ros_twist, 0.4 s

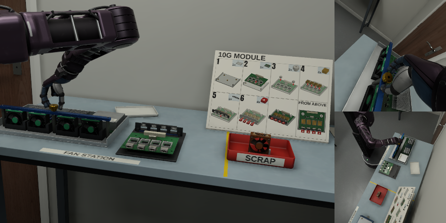R 500 -102 98, 0 -1 -100, 30 95 -1, 39, tips 12 14 104, 20 65 105, 5 65 106, -8 34 55, -18 33 50. Base. Camera -508 -593 447, 94 12 -31, 14 -99 5

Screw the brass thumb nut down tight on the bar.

twist: {linear: {x: 0.000, y: 0.002, z: -0.002}, angular: {x: 0.01, y: 0.02, z: 1.96}}
gripper: {position: 0.038}
thumb: {thumb_x: 0.000, thumb_y: 0.000, thumb_z: 0.000}
index: {index_x: 0.000, index_y: 0.000, index_z: 0.000}
middle: {middle_x: 0.000, middle_y: 0.000, middle_z: 0.000}
ring: {ring_x: 0.000, ring_y: 0.000, ring_z: 0.000}
little: {little_x: 0.000, little_y: 0.000, little_z: 0.000}
cmd_vel: {linear: {x: 0.000, y: 0.000}, angular: {z: 0.000}}
